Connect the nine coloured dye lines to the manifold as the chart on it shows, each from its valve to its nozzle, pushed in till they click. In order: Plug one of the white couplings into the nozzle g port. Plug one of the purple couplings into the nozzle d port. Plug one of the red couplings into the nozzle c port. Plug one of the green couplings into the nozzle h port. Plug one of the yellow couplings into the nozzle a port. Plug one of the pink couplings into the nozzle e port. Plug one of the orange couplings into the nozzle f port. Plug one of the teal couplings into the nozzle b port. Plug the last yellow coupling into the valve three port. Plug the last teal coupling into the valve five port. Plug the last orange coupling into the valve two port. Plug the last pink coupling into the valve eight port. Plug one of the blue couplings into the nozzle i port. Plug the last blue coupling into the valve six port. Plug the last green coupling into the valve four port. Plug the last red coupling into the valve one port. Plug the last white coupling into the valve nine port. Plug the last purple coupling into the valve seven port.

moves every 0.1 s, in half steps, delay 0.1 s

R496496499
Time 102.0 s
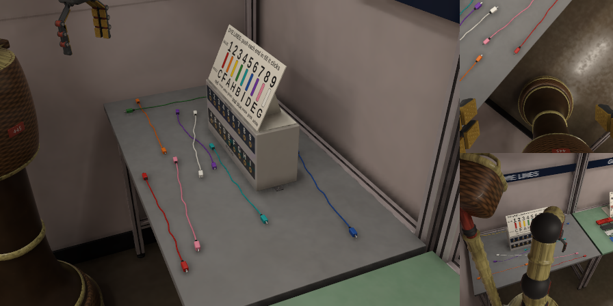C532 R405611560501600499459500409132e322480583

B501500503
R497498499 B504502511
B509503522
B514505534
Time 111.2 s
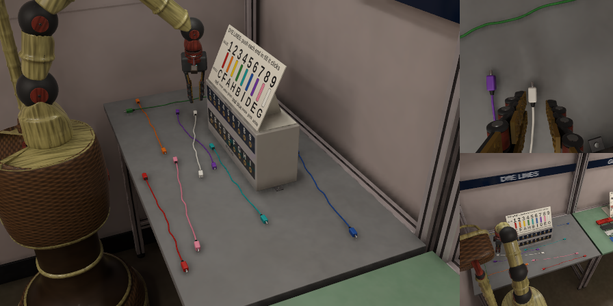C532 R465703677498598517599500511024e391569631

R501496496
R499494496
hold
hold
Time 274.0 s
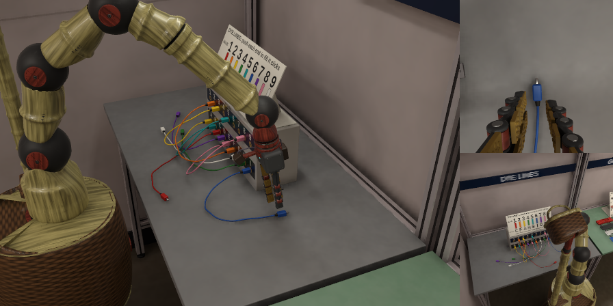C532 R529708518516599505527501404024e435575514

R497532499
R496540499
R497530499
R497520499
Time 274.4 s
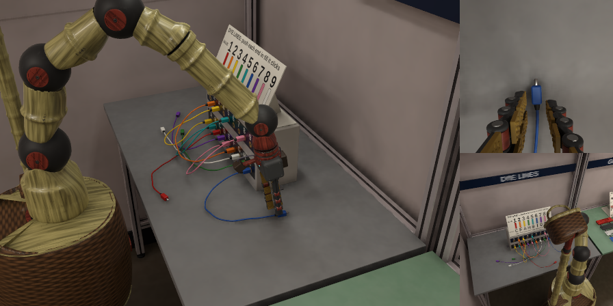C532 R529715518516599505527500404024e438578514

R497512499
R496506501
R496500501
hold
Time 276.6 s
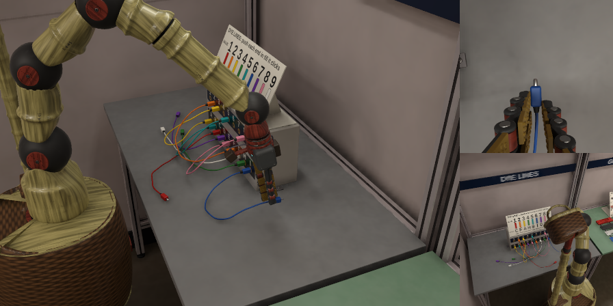C532 R523703516518598505528500404013e429572514

R410428497501496502500
R410434528
R422446563499496503500
R435456588499494503500
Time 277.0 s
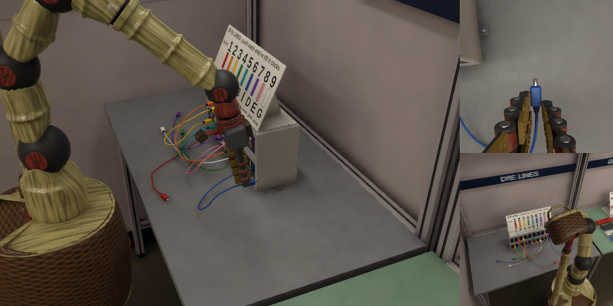C532 R505688518518598506530500404013e408562514

R446468601
R452474607501496504500
R457476610503496503500
R460476611503496501500
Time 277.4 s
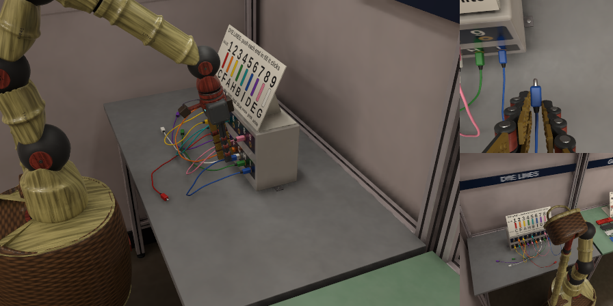C532 R494682539517598505533499405013e395559517

R460478611503496501500
R460480613503496501500
R465482613503496501500
R470490612503496501500
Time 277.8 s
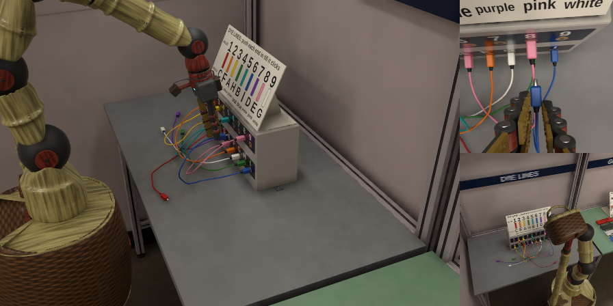C532 R486677563517598505535499406013e392558520

R489508599
R508524580
R521534550
R525532523
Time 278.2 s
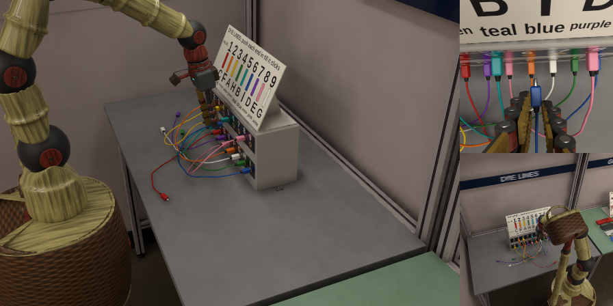C532 R485680583517598505536499407013e397559527

R515518506
hold
hold
R497498499500498500500
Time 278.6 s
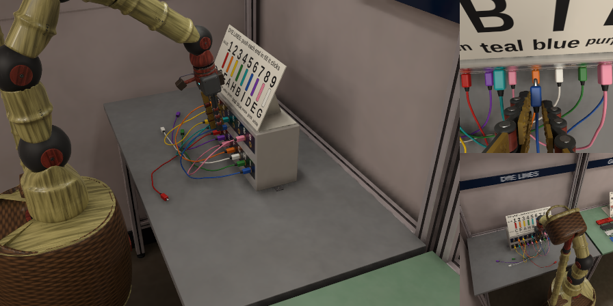C532 R488684585517598506536500407013e402561530

hold
R504496499
R511492501501498497500
R516492503
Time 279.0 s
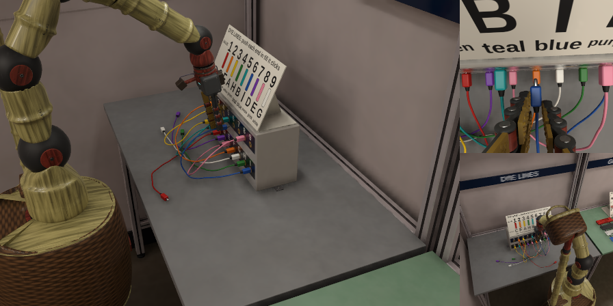C532 R488684585516598507537500407013e402561530

R516498503
R514502504
R514500504
R519496506
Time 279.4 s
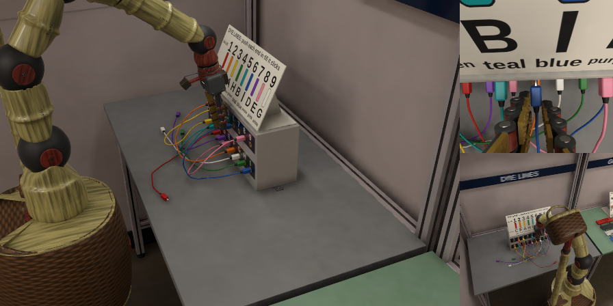C532 R491684586517598507538500407013e404562532

R524496509
R529498509
R529498509
R516498505
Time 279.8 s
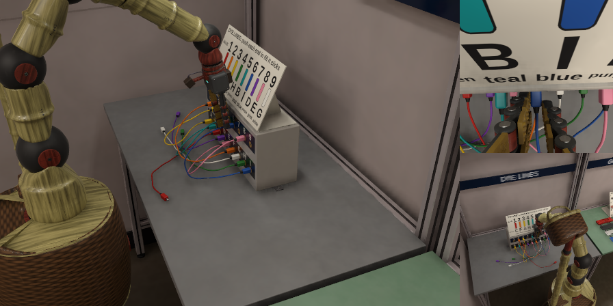C532 R493684587515599506538500407013e408563534

R503498501
R497498497
hold
hold
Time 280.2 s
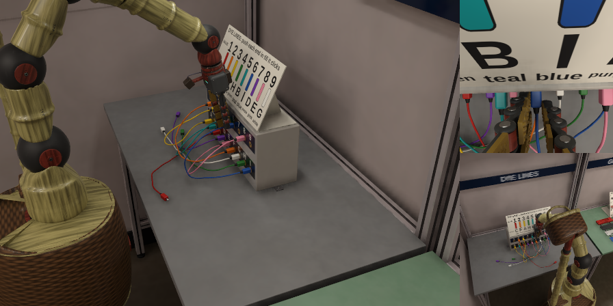C532 R493684587517598507538500407013e407563533

R499496498502500499511
hold
hold
hold
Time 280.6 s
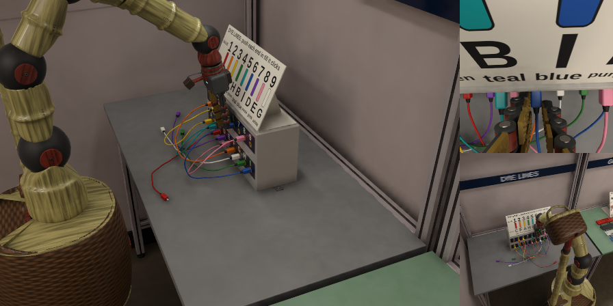C532 R493684587517598507538500408014e406562532

hold
hold
R494492496
R482474491
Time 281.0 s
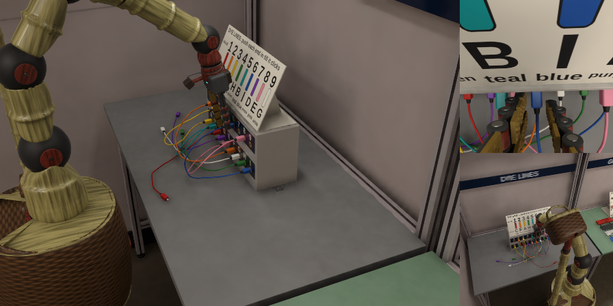C532 R493684587517598508538501407024e406562532

R467454490500498500500
R444446511500488500500
R427454540500478500500
R422474569500470500500
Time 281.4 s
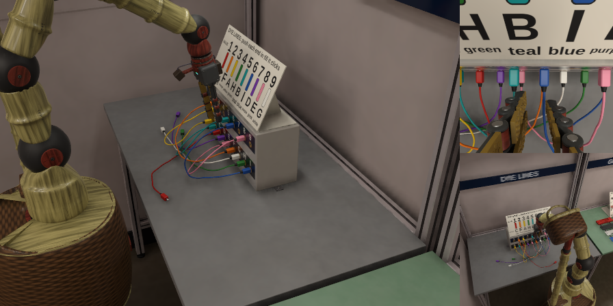C532 R485675588517598509543500410024e399560528

R423492585499464503500
R426504593499460503500
R427508597501460502500
R427508597503460501500
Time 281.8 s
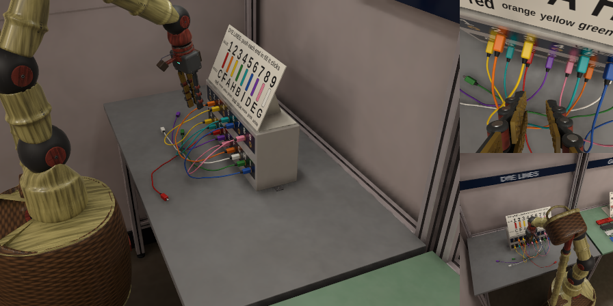C532 R469674607514598511565499424024e394559530

R427510597503460501500
R429512596503458503500
R429516596501458504500
R430528593501456502500
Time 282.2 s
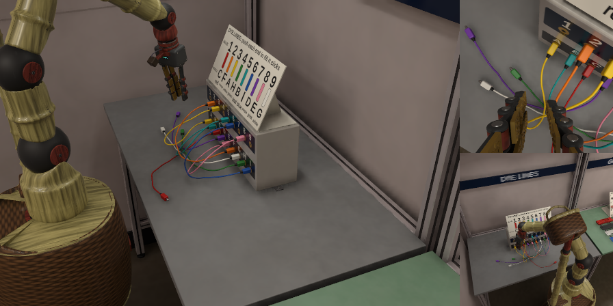C532 R454677628510598515584499446024e395561538

R436542590503452501500
R445566574503450501500
R459590554503450501500
R482608523503454501500
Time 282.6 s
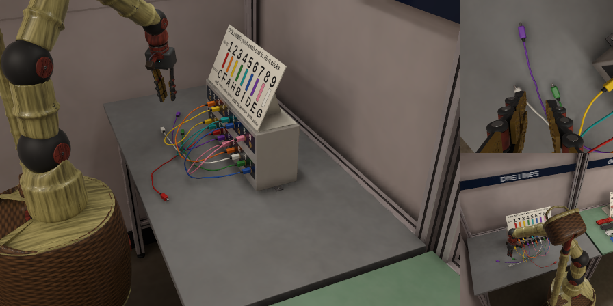C532 R441688646504599516598499478024e397565551

R505610496503458501500
R533586467503470501500
R553556450503482501500
R555524450503490501500
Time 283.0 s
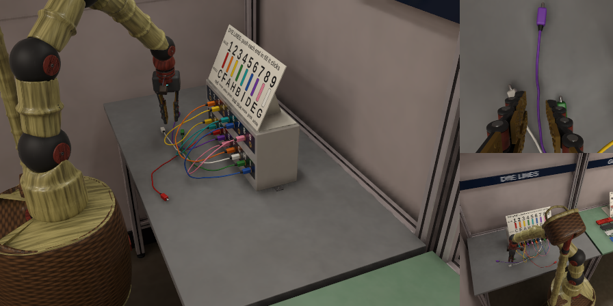C532 R445709644499599517600500504024e404573561

R543506460
R521498476
hold
R499498498
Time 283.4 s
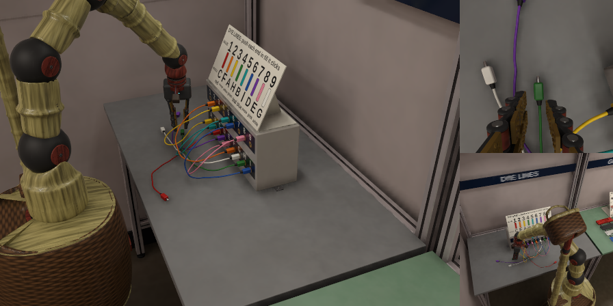C532 R452711637498598518600501507024e409574559

hold
hold
hold
R499496496
R500496494
